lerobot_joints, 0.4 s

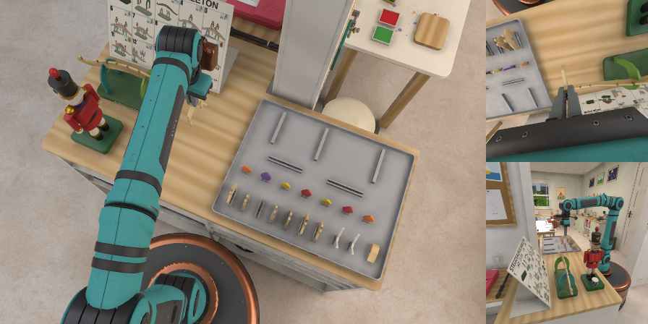R joints -14 -9 106 0 84 14, 547 123 254, 0 -1 -100, 0 100 -1, 5. Base. Camera 135 -189 1146, 32 13 -94, 39 -92 1
{"j1.pos": -14.5, "j2.pos": -9.2, "j3.pos": 105.5, "j4.pos": -0.5, "j5.pos": 83.7, "j6.pos": 14.4, "grip.pos": 5, "forward.pos": 0.0, "left.pos": 0.0, "turn_left.pos": 0.0}

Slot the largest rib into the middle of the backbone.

{"j1.pos": -22.4, "j2.pos": -2.4, "j3.pos": 95.6, "j4.pos": -0.1, "j5.pos": 86.7, "j6.pos": 22.3, "grip.pos": 0, "forward.pos": 0.0, "left.pos": 0.0, "turn_left.pos": 0.0}
